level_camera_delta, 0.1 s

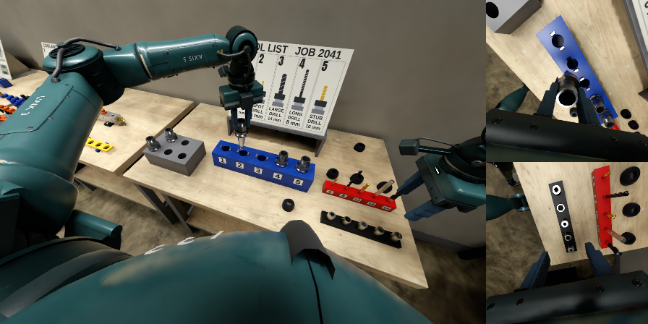R 386 344 180, 0 100 0, 35 0 94, 60. L -5 305 430, 0 100 0, 92 0 39, 31. Base. Head 17 48. Camera 1334, 0 75 66, 100 0 0

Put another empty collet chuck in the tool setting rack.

R500500500500500500500 L543500496500500500469
